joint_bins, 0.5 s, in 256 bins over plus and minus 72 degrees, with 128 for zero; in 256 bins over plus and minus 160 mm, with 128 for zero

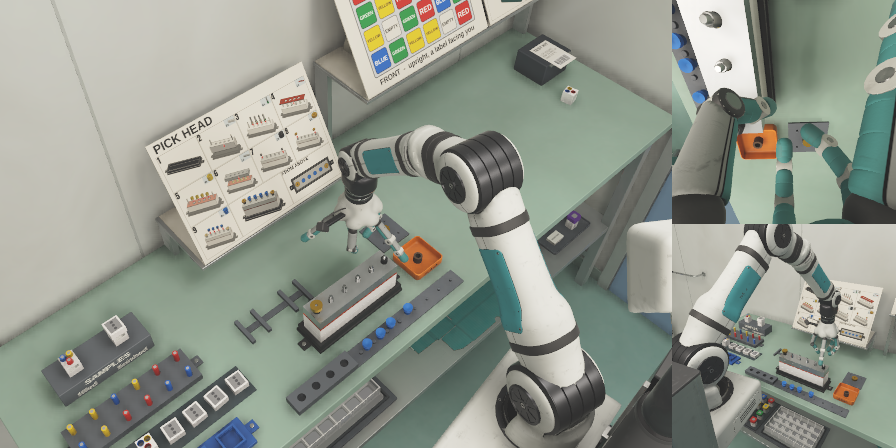R joints 19 38 96 0 46 45, 595 -179 146, 0 1 -100, 43 -90 -1, 36, tips 0 -26 146, 111 -36 131, 16 21 146, -15 21 146, -113 -37 129. Torso joints 791. Camera -5 597 1409, 41 -48 -78, -76 -65 0

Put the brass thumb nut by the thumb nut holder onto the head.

143 150 100 128 134 59 58 128 128 128 128 128 127 128 128 128 128 128 128 128 128 128 128
